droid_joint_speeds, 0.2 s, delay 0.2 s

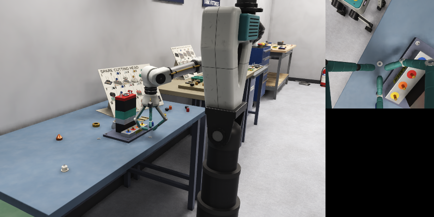R joints 50 62 -78 118 62 -78 56, 456 -296 20, 0 0 -100, 100 1 0, 26, tips 0 -19 168, 16 10 168, -17 10 168. Torso joints 423. Base. Camera -237 823 548, 47 -84 -29, -87 -49 3

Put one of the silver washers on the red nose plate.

[0.00, -0.04, -0.15, -0.11, -0.07, 0.14, 0.00, 0.85, 0.000, 0.000, 0.000, 0.000, 0.000, 0.000, 0.000, 0.000, 0.000, 0.000, 0.000, 0.000, 0.00]
